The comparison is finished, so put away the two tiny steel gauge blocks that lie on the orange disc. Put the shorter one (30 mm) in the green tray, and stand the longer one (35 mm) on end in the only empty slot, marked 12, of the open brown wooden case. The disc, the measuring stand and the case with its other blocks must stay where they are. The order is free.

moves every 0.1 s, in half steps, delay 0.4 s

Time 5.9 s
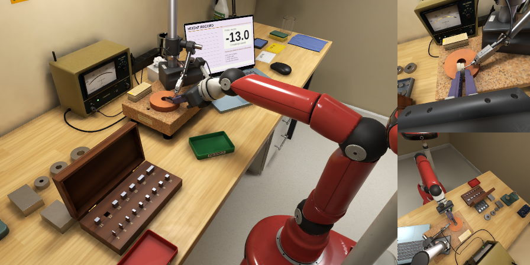C540 R487636449431557544553500585009e596604370

R496496490
R493496487e492502486
R494496486e487504482
R494496489e490504484
R497490492501498499500e493502487
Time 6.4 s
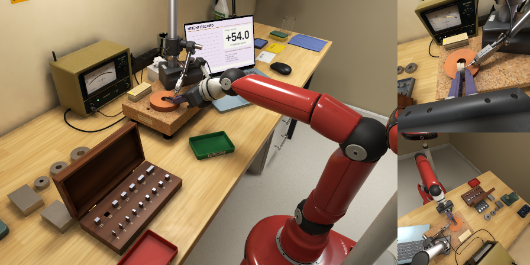C540 R487636449430557543553501585008e596604370

R507472493506492494500e497502489
R514456486514480489500e506500492
R509454466527462482500
R497468446537444475500
R489486438544432470500
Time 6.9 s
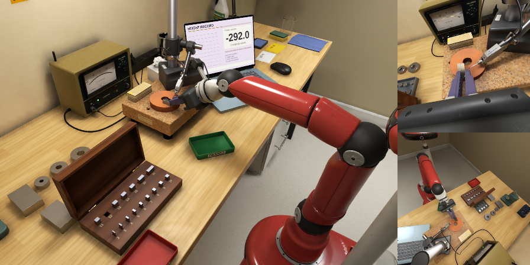C540 R485635446430557543552500585008e594604366

R485498439548426472500
R480506435550424470500
R478510432550424470500
R478510429551424475500
R480510429550424479500
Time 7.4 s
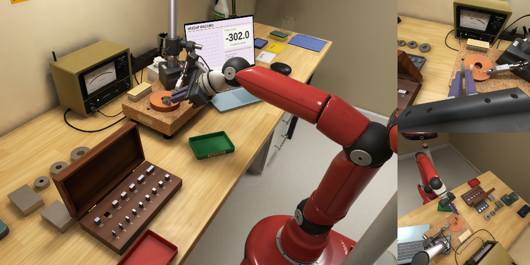C540 R485627435427561531514469594008e598604367

R480508429550420487500
R478506432548418497500
R478506432548418503500
R479506431549416504500
R480506429547416504500
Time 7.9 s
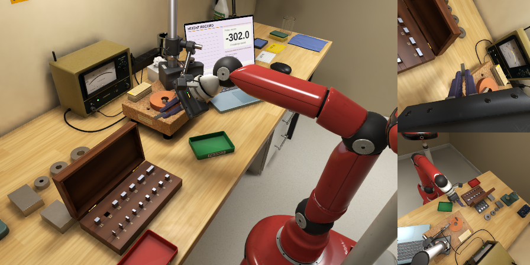C540 R479629417429569510447437556008e599603375

R482506431547416504500
R483508432548416503500
R483508432547416504500
R480508432545416511500
R482508431540418520500
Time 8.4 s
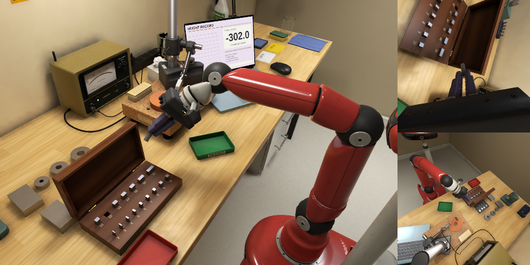C540 R473631399430570487434429476008e597602381

R480506429537418528500
R480504429535416533500
R480504432534416534500e457514542
R482506436531416534500
R482508445530420533500
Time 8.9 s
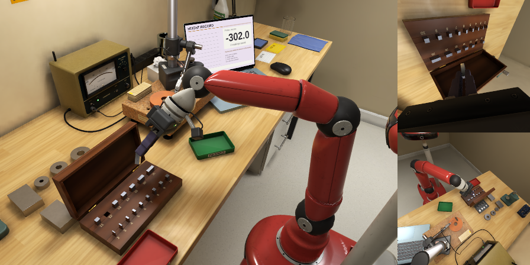C540 R467634380441574468483450415008e588603390

R477512446528424531500
R461522452523436531500
R448532459515450527500
R460534474506472517500
R482530490501492507500
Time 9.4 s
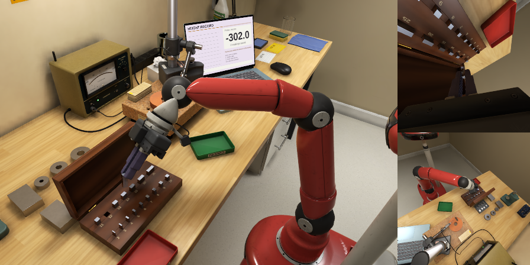C540 R462636363452571448560483422008e576607401

R497520500
R501514501
R503508500
hold
hold
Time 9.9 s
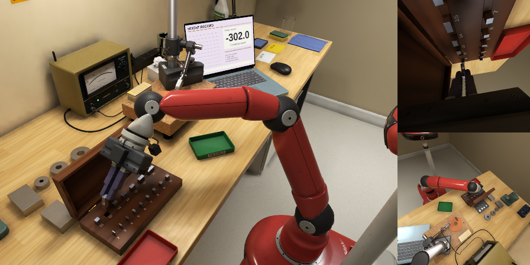C540 R452644354460569440585504448008e561615407

hold
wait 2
R501502501
R501508501500498500500
R501510501
R503510500
